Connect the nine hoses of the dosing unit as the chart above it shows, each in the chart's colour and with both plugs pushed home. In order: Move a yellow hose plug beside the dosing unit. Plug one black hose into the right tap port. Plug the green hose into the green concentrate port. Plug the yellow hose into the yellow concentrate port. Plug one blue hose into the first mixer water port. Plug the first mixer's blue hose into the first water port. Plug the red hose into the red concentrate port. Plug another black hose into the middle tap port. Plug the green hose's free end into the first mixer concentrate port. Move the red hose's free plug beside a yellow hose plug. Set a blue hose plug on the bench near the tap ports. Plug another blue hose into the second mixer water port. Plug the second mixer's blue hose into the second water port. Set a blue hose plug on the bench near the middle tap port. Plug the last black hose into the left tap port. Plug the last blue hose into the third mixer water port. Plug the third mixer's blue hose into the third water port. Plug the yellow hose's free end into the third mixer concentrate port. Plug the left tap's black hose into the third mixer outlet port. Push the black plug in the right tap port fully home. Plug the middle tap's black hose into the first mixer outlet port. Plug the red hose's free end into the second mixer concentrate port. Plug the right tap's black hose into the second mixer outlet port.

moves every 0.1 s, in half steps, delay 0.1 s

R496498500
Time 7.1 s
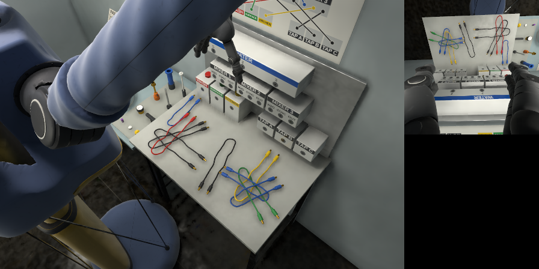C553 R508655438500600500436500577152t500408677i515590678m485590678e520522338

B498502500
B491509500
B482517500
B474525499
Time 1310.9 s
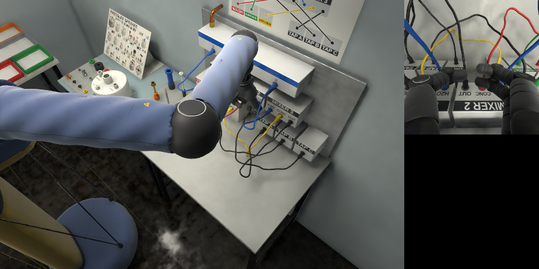C553 R534727452512598515430498571015t500481659i515518660m485518660e488615340

R459480447494488502500
R459484447494488504500
R461484445494490504500
R463484447496490502500
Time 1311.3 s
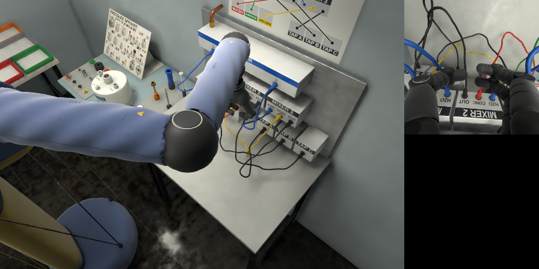C553 R526724441510599512424500565015t500481659i515518660m485517660e487612331

R463484445498492502500
R459484445498496502500e483492444
R457484447
R455482447500500500500
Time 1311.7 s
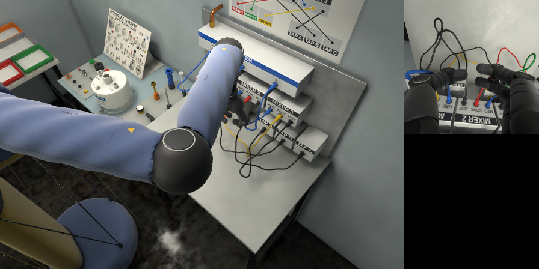C553 R518721429509599511420500560015t500481659i515518660m485517660e483610319

R455480447502502500500
R455478449502504500500
R457478455502506498500
R471486475
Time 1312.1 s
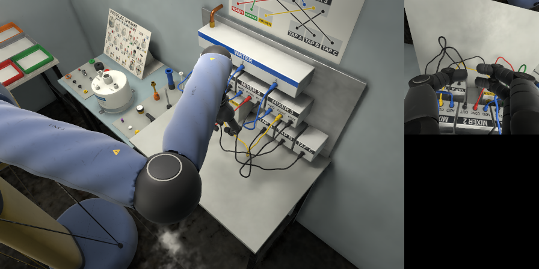C553 R509717417510599512421500561015t500481659i515518660m485517660e478610305

hold
R498498502500500502500
R498498502
R494494496t500496500i500504500m500505500
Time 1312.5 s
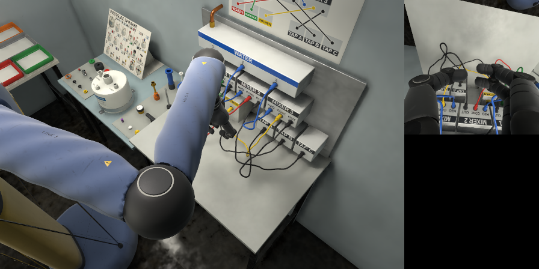C553 R506716414510599512422500563015t500481659i515518660m485517660e476610301

R478486480502504498500t500487501i500512500m500513500
R461476465504506496500t500482504i500520507m500521507
R451472455506508494500t500481512i500521516m500521516
R453472455506508494500t500473516i500526516m500526516
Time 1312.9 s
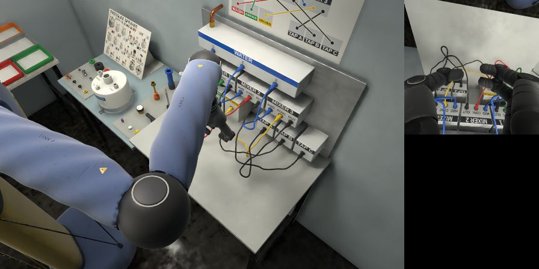C553 R502714410512598513424500565036t500470660i515528662m485529662e473609295

R459476463506508496500m500518510
R465478473504506498500t500487506i500511504m500511503
R474484481504504498500
R480488486m500502500
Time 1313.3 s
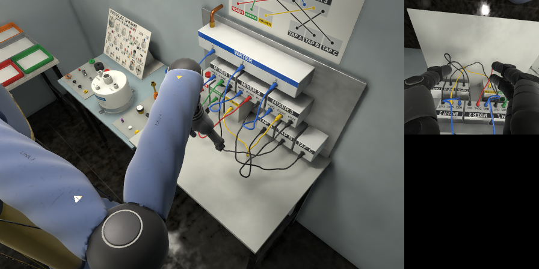C553 R494709402517597517427500569087t500444677i515554678m485554678e466609283

R486492490500502500500
hold
R496496500500500500500
hold
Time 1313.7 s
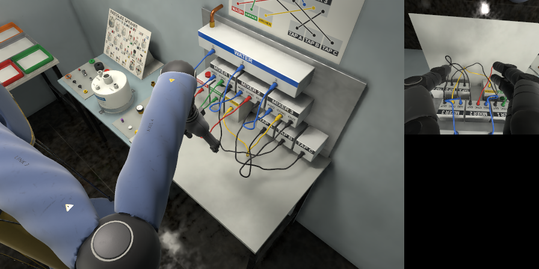C553 R492708400517597517429500570089t500443676i515555678m485555678e464609280

hold
hold
hold
hold
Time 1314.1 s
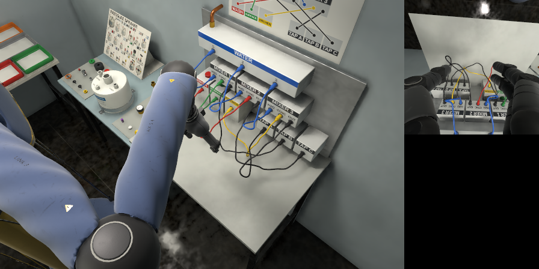C553 R492708400517597518428500570089t500443676i515555678m485555678e464609280

hold
hold
hold
hold
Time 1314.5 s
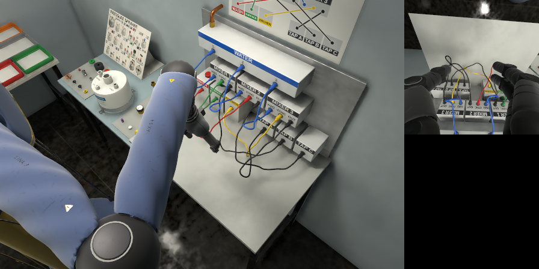C553 R492708400517597518428500570089t500443676i515555678m485555678e464609280

done
